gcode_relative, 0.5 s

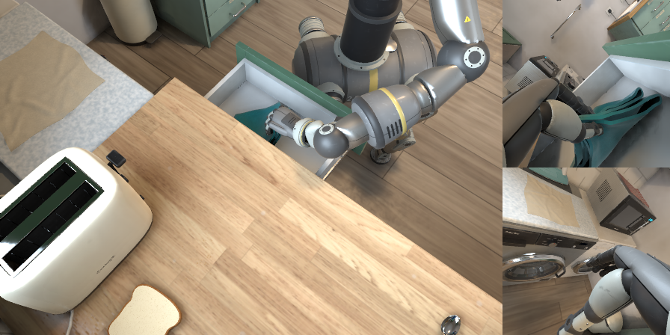R 550 23 1115, 0 0 -100, 100 0 0, 81, tips 13 -10 103, 18 89 104, 3 89 105, -11 90 102, -24 88 86. L 396 446 845, 26 -29 -92, -60 70 -39, 4, tips 17 -28 106, 19 -46 107, 4 -43 106, -11 -38 102, -23 -39 92. Camera 481 965 1696, -1 -43 -90, -99 9 -4

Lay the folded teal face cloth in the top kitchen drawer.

T2 G91 G1 X-9.3 Y5.8 Z-11.6 A-6.1 B-5.0 C1.4 S0.0
